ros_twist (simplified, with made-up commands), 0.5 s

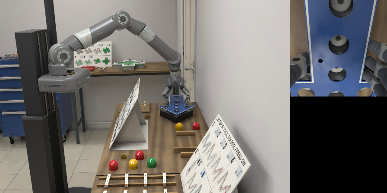R 652 325 74, 5 2 -100, 99 11 5, 94, tips 0 -60 176, 30 57 178, 0 57 178, -30 57 178. Base. Camera 873 -1679 700, -20 94 -28, 98 20 -3

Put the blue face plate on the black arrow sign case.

twist: {linear: {x: -0.002, y: 0.012, z: 0.001}, angular: {x: -0.02, y: 0.00, z: -0.03}}
gripper: {position: 0.080}
thumb: {thumb_x: 0.000, thumb_y: 0.000, thumb_z: 0.000}
index: {index_x: 0.000, index_y: 0.000, index_z: 0.000}
middle: {middle_x: 0.000, middle_y: 0.000, middle_z: 0.000}
ring: {ring_x: 0.000, ring_y: 0.000, ring_z: 0.000}
cmd_vel: {linear: {x: 0.000, y: 0.000}, angular: {z: 0.000}}
